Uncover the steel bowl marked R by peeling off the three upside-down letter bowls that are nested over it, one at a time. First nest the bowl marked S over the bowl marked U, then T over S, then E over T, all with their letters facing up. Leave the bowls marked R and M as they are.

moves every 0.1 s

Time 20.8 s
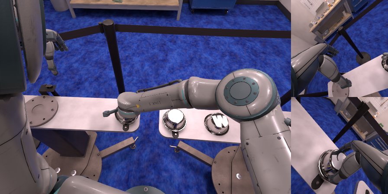C555 R475661347500600500477500597091t515495622i524600620m506601623r491531578l482532570e546562293 L426591354500600500504500400093t515510622i521397619m504395623r487394619l472398598e474508269

Rt500511499i500492502m500489500
Rt500509500m500495500
Rt500498500i500492502m501500500
Rt500515501i499498501m500491501r500500498l501500499
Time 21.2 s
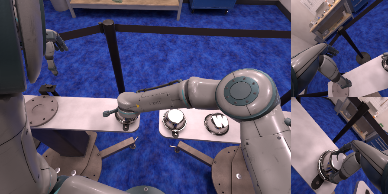C555 R475661347500600500477500597083t515498622i524595622m506596623r491531578l482532570e546562293 L426591354500600500504500400093t515510622i521397619m504395623r487394619l472398598e474508269

Rt502534498i499491502m500482500r500499496l501499497
Rt503548492i499484502m499477498l502499496
Rt503545492i499483502m500477497r500499496l502499496
Rt503546491i499481502m500475497r500499496l502500496
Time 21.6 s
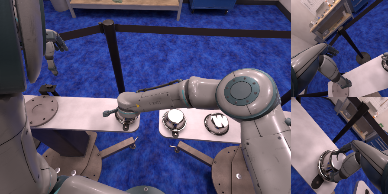C555 R475661347500600500477500597078t515501623i524595622m506595623r491530574l483531565e546562293 L426591354500600500504500400093t515510622i521397619m504395623r487394619l472398598e474508269

Rt503545491r500499496l501499496
Ri498482502r500499496l501499496
Rr500499496l500500497
Rt503544491r500499496l500500498
Rt502541492i499483502m500477497r500499496l500500498
